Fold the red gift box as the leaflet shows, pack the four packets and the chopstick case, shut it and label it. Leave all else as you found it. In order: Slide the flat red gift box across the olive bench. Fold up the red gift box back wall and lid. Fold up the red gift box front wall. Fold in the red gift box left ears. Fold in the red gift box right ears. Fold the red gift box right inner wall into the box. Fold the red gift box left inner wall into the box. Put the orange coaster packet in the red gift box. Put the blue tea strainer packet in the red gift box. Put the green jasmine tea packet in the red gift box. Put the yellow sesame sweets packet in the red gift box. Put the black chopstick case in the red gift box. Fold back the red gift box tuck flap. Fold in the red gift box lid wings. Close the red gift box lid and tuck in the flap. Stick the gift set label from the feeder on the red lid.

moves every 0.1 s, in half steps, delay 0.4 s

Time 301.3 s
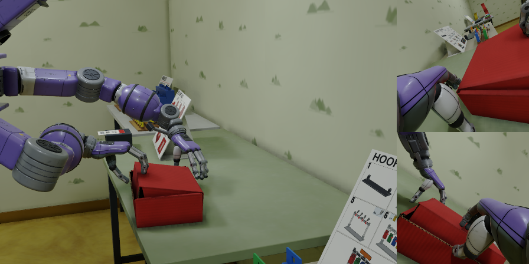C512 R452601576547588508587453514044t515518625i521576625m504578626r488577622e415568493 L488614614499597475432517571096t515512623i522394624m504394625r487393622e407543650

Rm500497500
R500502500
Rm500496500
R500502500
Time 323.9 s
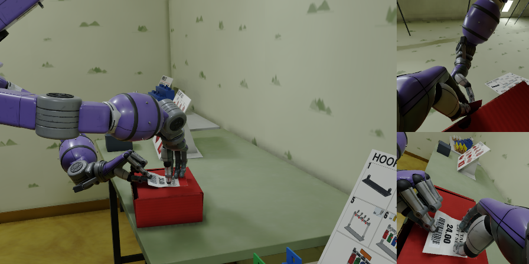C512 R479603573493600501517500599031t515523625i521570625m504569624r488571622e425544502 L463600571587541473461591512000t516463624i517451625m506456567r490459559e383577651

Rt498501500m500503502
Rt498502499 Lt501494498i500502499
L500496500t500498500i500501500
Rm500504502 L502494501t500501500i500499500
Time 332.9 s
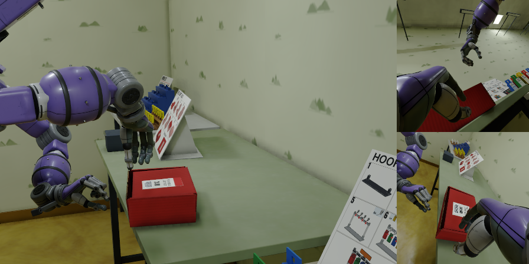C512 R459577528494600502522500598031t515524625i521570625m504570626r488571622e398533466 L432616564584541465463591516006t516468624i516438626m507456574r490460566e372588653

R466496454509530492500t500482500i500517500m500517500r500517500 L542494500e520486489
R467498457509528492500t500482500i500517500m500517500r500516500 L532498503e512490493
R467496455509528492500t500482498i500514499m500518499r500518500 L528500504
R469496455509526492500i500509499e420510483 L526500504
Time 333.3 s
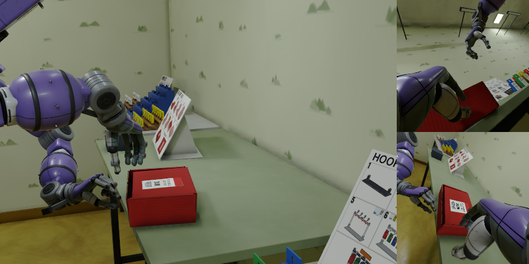C512 R452577519501600508541492591056t515512625i521583626m504583626r487583622e381534456 L442615563584541465463591516006t516468624i516438626m507456574r490460566e377586650

R481498472506516495500i500507498r500507499e448510491 L526500504
Rm500502500e484500499 L526498505
R500500500500500500500r500501500 L519498506
L503498505
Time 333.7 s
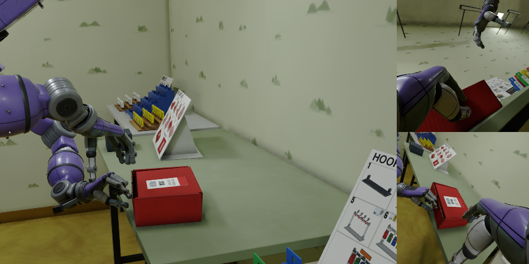C512 R447576511509599513557485581095t515491624i521601625m504603625r487603622e367534452 L448614563584541464463591516006t516468624i516439625m507456574r490460566e378584649

L469494505
L439492507e479504527
L427488514e475502534
L431484523499500502500e473498542
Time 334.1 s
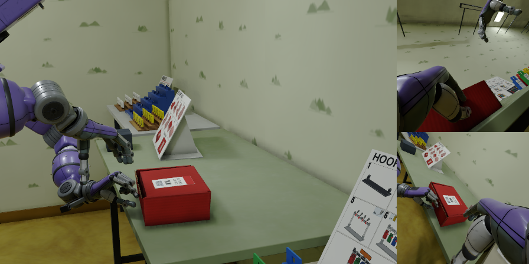C512 R445576508511598514560482578096t515488623i521606624m504607625r487607621e360535451 L452614564584541465463591516006t516468624i516439625m507456574r490460566e380584648

R500502500 L448476549502498507500e473482563
L468464574503498509500e472462581
L478454589503498509500e469444591
L484448591505498512500
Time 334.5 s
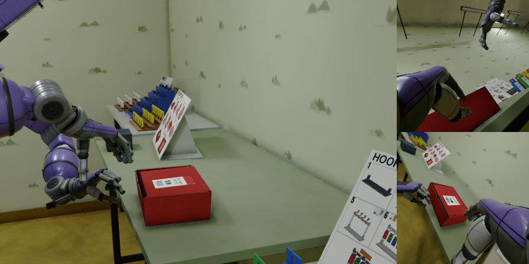C512 R445575508511598514560482578096t515488623i521606624m504607625r487607622e360534451 L440612567584541465462591516006t516468624i516438626m507456574r490460566e376584653

L484444591505498512500
L480444590505498512500
L483448585505498512500e444428571
L487456571503498509500e449436554
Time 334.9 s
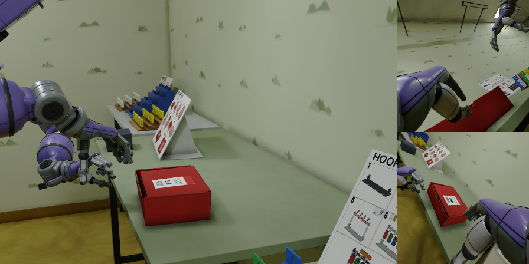C512 R445576508511598514560482578096t515488623i521606624m504607625r487607622e360534451 L432602585581549468454587518006t516468624i516438626m507456574r490460566e368573674

L494476540
hold
L502500501
hold
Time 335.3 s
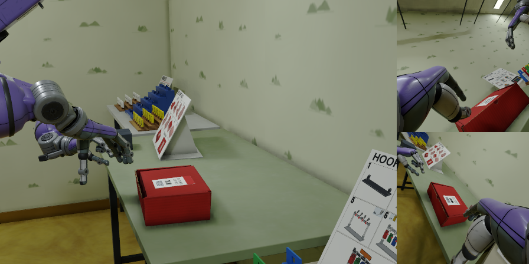C512 R445576508511598514560482578096t515488623i521606624m504607625r487607622e360535451 L428592603577557471447582520006t516468624i516438626m507456574r490460566e356558689

hold
hold
L501492519t499506500i499494500
L502484536t499511500i499488500
L503480545t500516500i500484500
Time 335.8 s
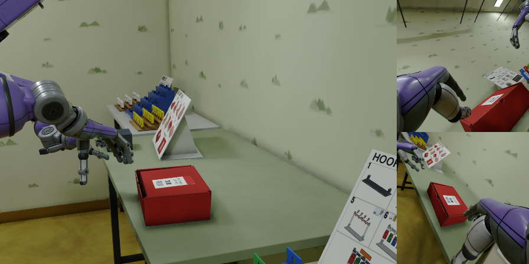C512 R445576508511598514560482578096t515488623i521606624m504607625r487607622e360534451 L428591605577557471447582520006t516468624i516438626m506456574r490460566e355557690

L503482545t500518500i500482500
L502482544t500518500i500482500
L501480546t500518500i500482500
L497478545t500517500i500483499
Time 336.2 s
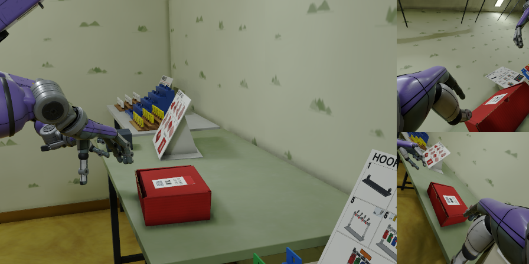C512 R445576508511598514560482578096t515488623i521606624m504607625r487607622e360534451 L429588611577557471447582520021t515478624i515428626m507456574r490460566e349553693

L495476544t500517499i500485498
L493476544i500490498
L494480540
L496488526
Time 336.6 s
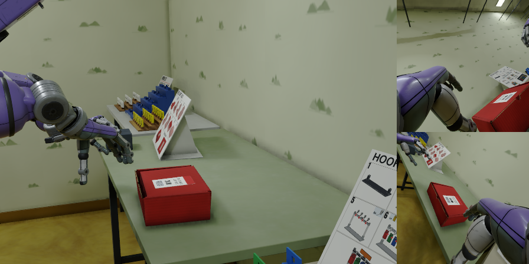C512 R445576508511598514560482578096t515488623i521606624m504607625r487607622e360535451 L429584621577557471447582520056t515501625i515404626m506456574r490460566e340548697

hold
hold
hold
L500500500
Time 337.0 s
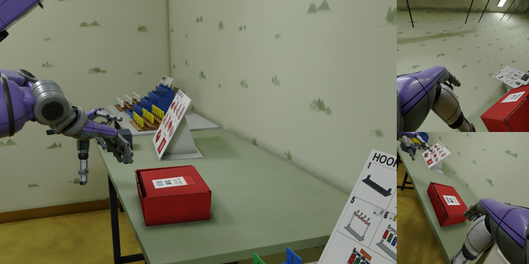C512 R445576508511598514560482578096t515488623i521606624m504607625r487607622e360534451 L428580629577557471447582520072t515512623i515394624m506456574r490460566e331545699

hold
hold
hold
hold
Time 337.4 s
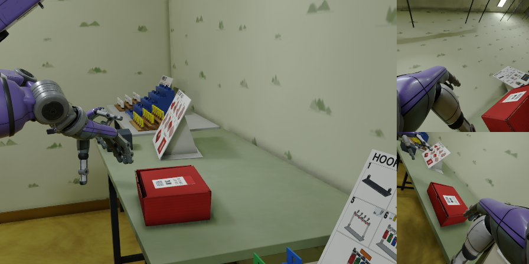C512 R445576508511598514560482578096t515488623i521606624m504607625r487607622e360534451 L428580629577557471447582520072t515512623i515394624m506456574r490460566e331545699

hold
hold
hold
hold
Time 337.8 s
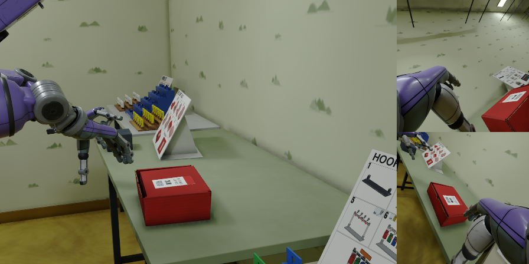C512 R445576508511598514560482578096t515488623i521606624m504607625r487607622e360534451 L428580629577557471447582520072t515512623i515394624m506456574r490460566e331545699

done
